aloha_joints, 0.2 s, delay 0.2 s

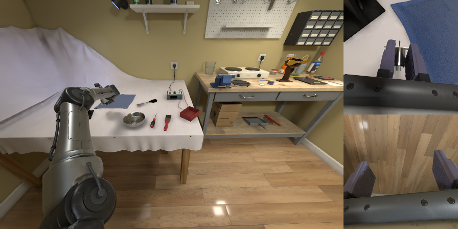R joints 120 34 -103 84 -66 97 -131, 560 -193 235, 0 0 -100, 0 -100 0, 94. L joints 40 113 -85 51 75 -57 -90, -25 1000 105, -51 62 -60, 77 64 1, 20. Torso joints 262. Base. Head 70 34. Camera 190 83 510, 28 78 -56, 94 -34 0
[0.697, 1.969, -1.481, 0.889, 1.301, -0.986, -1.578, 0.21, 2.094, 0.591, -1.799, 1.470, -1.150, 1.688, -2.287, 1.00, 0.262, 0.000, 0.000, 0.000, 1.222, 0.593]

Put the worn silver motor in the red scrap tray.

[0.642, 1.999, -1.217, 1.106, 1.250, -1.061, -1.576, 0.00, 2.094, 0.591, -1.799, 1.470, -1.150, 1.687, -2.287, 1.00, 0.262, 0.000, 0.000, 0.000, 1.221, 0.593]
